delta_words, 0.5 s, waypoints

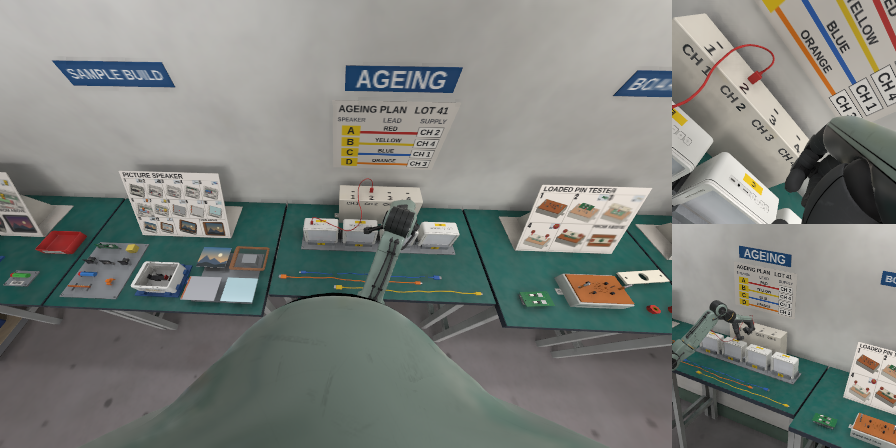R 239 677 472, 33 94 5, 15 -10 98, 17, tips 22 31 129, 23 82 130, 8 53 89, -14 48 79. Base. Camera 1676, 0 82 58, 100 0 0

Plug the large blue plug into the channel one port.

R right 26 down 29 near 51 tipaway 5 cw 33 tipleft 15 open 1t500500500i500500500m500500500r500500500 B500500500
